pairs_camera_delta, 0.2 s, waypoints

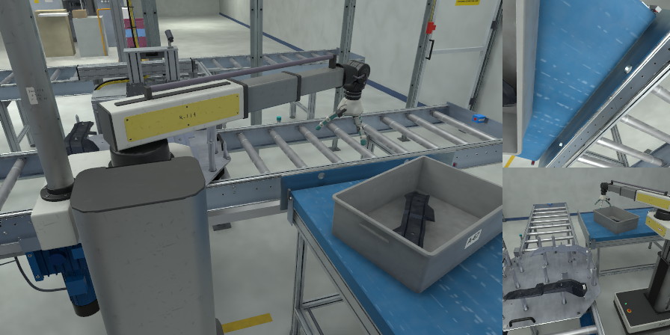R 370 -131 1428, -1 85 53, -33 -50 80, 142, tips 0 -109 127, 96 55 129, -96 55 128. Camera 890, 0 -88 -47

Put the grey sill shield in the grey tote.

position x=-63 y=-22 z=+43 rotation rx=-0.2 ry=+7.8 rz=+5.7 thumb thumb_x=+0 thumb_y=-1 thumb_z=+0 index index_x=+0 index_y=+0 index_z=+0 middle middle_x=+0 middle_y=-1 middle_z=+0
